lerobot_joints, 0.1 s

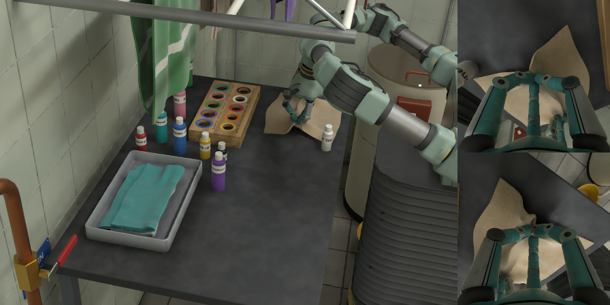R joints 104 40 -87 103 -123 119 23, 507 -193 29, 12 0 -99, -99 -1 -12, 5, tips 0 -12 144, 9 5 142, -8 4 143. L joints 117 6 -105 84 -98 96 45, 508 -35 40, 12 0 -99, 99 0 12, 3, tips 0 11 143, 8 -3 143, -8 -4 143. Torso joints 54. Base. Camera 341 1556 1027, 19 -80 -57, -97 -25 3
{"right_j1.pos": 104.2, "right_j2.pos": 39.6, "right_j3.pos": -86.5, "right_j4.pos": 103.0, "right_j5.pos": -123.4, "right_j6.pos": 119.1, "right_j7.pos": 23.1, "right_grip.pos": 4, "right_thumb_x.pos": 0.0, "right_thumb_y.pos": -12.5, "right_thumb_z.pos": 143.8, "right_index_x.pos": 8.6, "right_index_y.pos": 4.8, "right_index_z.pos": 142.2, "right_middle_x.pos": -8.5, "right_middle_y.pos": 4.3, "right_middle_z.pos": 142.5, "left_j1.pos": 117.5, "left_j2.pos": 5.7, "left_j3.pos": -104.6, "left_j4.pos": 84.4, "left_j5.pos": -97.6, "left_j6.pos": 96.3, "left_j7.pos": 45.3, "left_grip.pos": 2, "left_thumb_x.pos": 0.0, "left_thumb_y.pos": 10.9, "left_thumb_z.pos": 143.4, "left_index_x.pos": 7.9, "left_index_y.pos": -3.4, "left_index_z.pos": 142.6, "left_middle_x.pos": -7.8, "left_middle_y.pos": -3.7, "left_middle_z.pos": 142.7, "t1.pos": 53.9, "forward.pos": 0.0, "left.pos": 0.0, "turn_left.pos": 0.0}

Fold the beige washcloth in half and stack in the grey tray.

{"right_j1.pos": 105.4, "right_j2.pos": 40.4, "right_j3.pos": -85.5, "right_j4.pos": 106.0, "right_j5.pos": -127.0, "right_j6.pos": 116.9, "right_j7.pos": 26.2, "right_grip.pos": 14, "right_thumb_x.pos": 0.0, "right_thumb_y.pos": 11.4, "right_thumb_z.pos": 128.1, "right_index_x.pos": -18.0, "right_index_y.pos": -10.4, "right_index_z.pos": 120.3, "right_middle_x.pos": 18.3, "right_middle_y.pos": -10.7, "right_middle_z.pos": 119.6, "left_j1.pos": 119.2, "left_j2.pos": 6.8, "left_j3.pos": -104.7, "left_j4.pos": 89.1, "left_j5.pos": -102.7, "left_j6.pos": 92.4, "left_j7.pos": 51.7, "left_grip.pos": 16, "left_thumb_x.pos": 0.0, "left_thumb_y.pos": -11.6, "left_thumb_z.pos": 128.6, "left_index_x.pos": -19.8, "left_index_y.pos": 11.5, "left_index_z.pos": 118.7, "left_middle_x.pos": 19.9, "left_middle_y.pos": 11.6, "left_middle_z.pos": 118.8, "t1.pos": 53.9, "forward.pos": 0.3, "left.pos": 0.0, "turn_left.pos": 0.0}
